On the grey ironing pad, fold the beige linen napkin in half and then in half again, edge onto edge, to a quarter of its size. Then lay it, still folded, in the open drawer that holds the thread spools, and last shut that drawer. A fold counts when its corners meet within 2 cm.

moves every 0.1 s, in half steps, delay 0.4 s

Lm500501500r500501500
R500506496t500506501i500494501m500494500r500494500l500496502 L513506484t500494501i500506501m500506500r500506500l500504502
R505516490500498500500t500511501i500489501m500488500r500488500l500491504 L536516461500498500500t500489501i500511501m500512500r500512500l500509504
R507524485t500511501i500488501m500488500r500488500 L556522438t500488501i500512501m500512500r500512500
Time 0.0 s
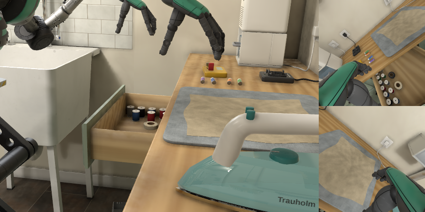C518 R517532445500600500599500487096t515488623i521606624m504606625r487607622l472604602e449487374 L479532560500600500401500514096t515512623i521394624m504394625r487393622l472396602e392539568

R507528480500496500500t500512500i500488500m500488500r500488500l500496502 L565526429500496500500t500487500i500512500m500512500r500512500l500504502
R507530480t500512500i500489500m500488500r500488500l501494503 L568530425t500488500i500511500m500512500r500512500l501506503
R507530480500496500500t500506500i500499500m500499500r500495500l501493503 L569530423497496499500t500494500i500502500m500502500r500506500l501508503
R508530482t501520499i500491500m500494500r500496500l501491502 L569528421t501480499i500510500m500506500r500504500l500509502e550424524
R509530479499496498500t500503500i500497500m500496500r500498500l500494501 L569528421t500499500i500500499m500501500r500502500e556392524
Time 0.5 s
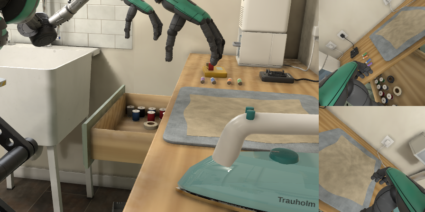C518 R518535443500600500599500488079t515500624i521593626m504594625r488594622l472596606e449488373 L488535551500600501401500513078t515500624i521407626m504407625r488406622l472404606e395536569

R508528482t501513498i500492499m500494499 L564528427499498498500t501485498i500509499m500507499e558356517
R506524483t499493500i500501500m500499500r500499500 L556526438499496498500t499507500i500499500m500501500e560328501
R505522485500498500500i500502500 L551522447499494498500e566338475
R504526483500496500500 L552526440497496499500e582370450
R507526485t500497500 L559526435497496497500e584406440
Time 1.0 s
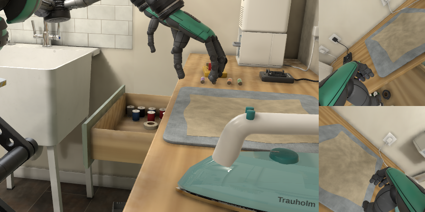C518 R520542439500600500600500491050t516517624i521582626m504584625r488585622l473586609e448492369 L504542534499600501401499510050t516482624i521419625m504416625r488416622l472414609e407517575

R507526485500498500500 L558526438i500499500
R507522485500498500500 L551522442497498499500
R504516488500498500500 L544518452497498499500
R503512490 L535514461
R502508495 L521508475499498498500
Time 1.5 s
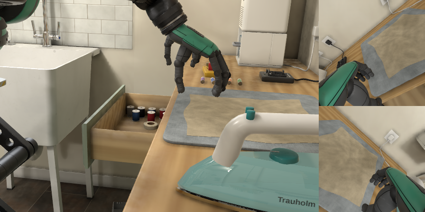C518 R522550434500600500600500493057t515511624i521583626m504583625r488584622l473586609e447495366 L520550517500600501400500506057t515489624i521418625m504417625r488416622l472414609e427479568

hold
hold
hold
hold
R498528507 L506522487
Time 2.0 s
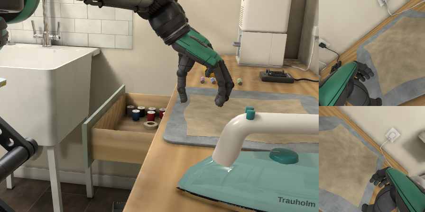C518 R523554432500600500600500495057t515511624i521583625m504583625r488584622l473586609e447497365 L529553507500600500400500505057t515489624i521417625m504417625r488416622l472414609e441473556

R499554513500498500500 L511544477502500499500
R499566515 L513552472
R501554515 L512544476501500497500
R498544511 L508534482
R497532510 L503524486501500497500
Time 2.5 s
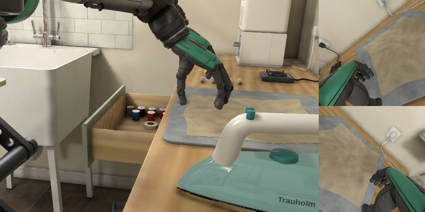C518 R523557433500600500600500495057t515511624i521583625m504583625r488584622l473585609e447498365 L530556506501600500400501505057t515489624i521417625m504417625r488416622l472414609e442474555

R498518505 L501512491
hold
L500500500
hold
R500500500
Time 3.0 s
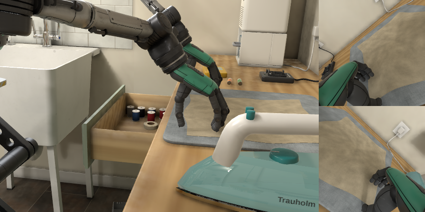C518 R523569436500600500600500495057t515511624i521583625m504583625r488584622l473585609e448504368 L533566500502600502400502505057t515489624i521417625m504417625r488416622l472414609e449476548

R500504500 L500504500
R500510500 L500510500
R500514500 L500514500
R498514501 L500512500
R497516499 L500512500
L500514500
L500516500
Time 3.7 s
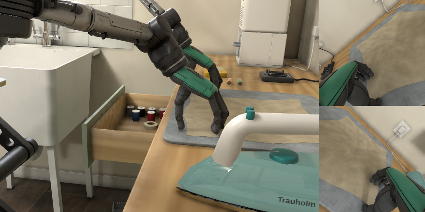C518 R523570436500600500600500495057t515511624i521583625m504583625r488584622l473586609e448505369 L533567500502600502400502505057t515489624i521417625m504417625r488416622l472414609e450477548

R500516500
Lt501500500
hold
hold
Rt500505501i500495500m500495501r500495500l500496500 L501516502t501494500i500505500m500505500r500505500l500506500
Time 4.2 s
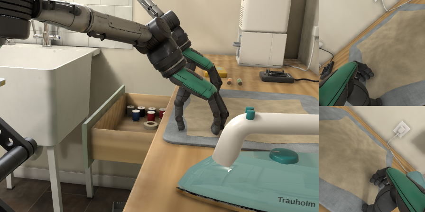C518 R523571436501600500600499495057t515511624i521583625m504583625r488584622l472586609e448505369 L533568500503600501400503505057t514490624i521417625m504417625r488416622l472414609e451478547

R502516499t500505500m500495500 L503516501
R504516500i500495500m500495500r500495500l500496500 L504516500r500505500l500505500
R506516500i500495500m501500500r500495500l500496500 L504516500i500505500m500505500r500505500l500506500
R506516500i500495500m500501500r500495500l500496500 L505514502i500505500m500505500r500505500l500506500
R506516498t501506500i500495500r500495500l500496500 L505514502i501505500r500505500l500506500
R506516498i500495500r500495500l500496500 L505516502t500495500i501505500m500505500r500505500l500506500
R506516498i500495500r500495500l500496500 L504516500t500494500i500505500m500505500r500505500l500506500
R506516500t500506500i500495500r500495500l500496500 L504516500i500505500m500505500r500505500l500505500
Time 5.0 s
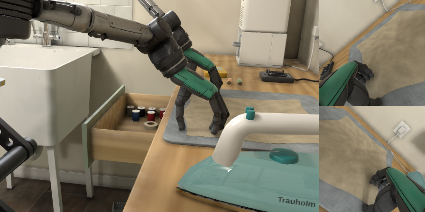C518 R523571436501600500600499495053t514511624i521578625m504581625r488578622l472581609e449505370 L533568500503600501400503505054t514489624i521420625m504420625r488422622l472421609e451478547

R506516500i500495500r500495500l500496500 L504516500i500505500m500505500r500505500l500505500
R506516500t500506500i500495500r500495500l500495500 L505516502t500494500i500505500m500505500r500505500l500505500
R506516498t500506500i500495500r500495500l500495500 L505516502t500494500i500505500m500505500r500505500l500505500
R506516498t501507500i500494500r500495500l500495500 Lt500493500i500505500m500505500r500505500l500505500
R506516498i500494500r500495500l500494500 L503518503i500505500m500505500r500505500l500505500
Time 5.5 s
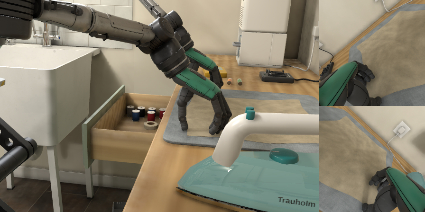C518 R525571436501600500600499495050t515512624i521573625m504582625r488569622l472573609e449505370 L535568500503600501400503505045t515486624i521425625m504426625r488431622l472432609e452478546

R506516500t500507500i500494500r500494500l500494500 L505518502t500492500i500506500m500505500r500505500l501505500
R506516500t500507500r500494500l500494500 L505518502t500492500i500506500m500506500r500505500l501505500
R506518498t500507500i500499500r500494500l500494500 L505518502t501491500i500506500m500506500r500505500l500505500
R506518498t500508499r500494500l500494500 L505516502t501491500i501507500m501506500r500505500l500505500
R506516498r500494500l501494500 Lt500490499i501507499m501506499r500505500l500505500
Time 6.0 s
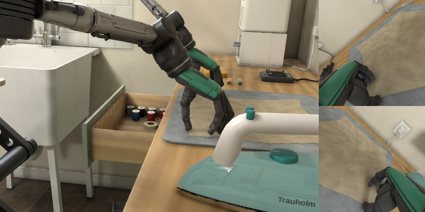C518 R526571436501600500600499495045t515515625i521568626m504582625r488562622l472566609e449505371 L536568500503600501400503505038t515483625i521430626m504431625r488438622l472439609e452478546

R508516499t500509499r500494500l501494500 L503518501t500490499i500508499m500507499r500506500l500505500
R508516499t500507500l500494500 L504518500t500491499i500503499m500506499r500506500
R508516499t500507500r500497499 L504518500t500493500m500505500
R507516497 Lt499494500m500505500
R507516497t501505499i501499500r500502500l500501500 Lt499494500m500504500
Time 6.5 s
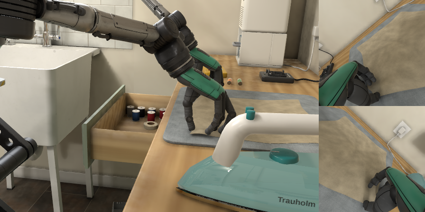C518 R527570436501600500600499495038t515520625i520564625m504582625r488552622l472555610e449506371 L537568500503600501400503505023t515475625i521436626m504438626r488447622l472448609e453478545

Rt502520496i500491498m500495500r500520500l500517500 Lt500492499m500505500
Rt503536488i500484494m501491499l501519500 Lt500491499m500499500
Rt505544481i499479491m501488498l501514499 Lt500490499m500499500
Rt504531484i499481492m500489498r500502500l501503499 Lt500490499
Rt504523488i499481493r500498500l500498500 Lt500489499
